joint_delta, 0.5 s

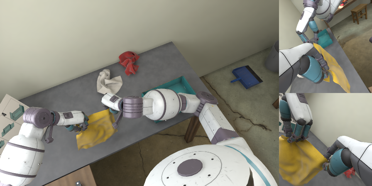R joints 82 26 -52 128 28 -100 52, 652 31 988, 16 4 -99, 95 25 17, 0, tips 21 56 150, 31 69 155, 6 62 151. L joints 94 58 -58 108 106 -77 -45, 650 206 971, 0 0 -100, 0 100 0, 0, tips 21 -54 151, 29 -71 154, 6 -68 153. Torso joints 402. Base. Camera 112 144 2007, 46 -24 -85, -51 -86 -4

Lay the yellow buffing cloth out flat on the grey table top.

R495486494405515524489500t504516493i498483493m500499500 L480461488428476507450501t503482493i500514495m500504498 B500500500
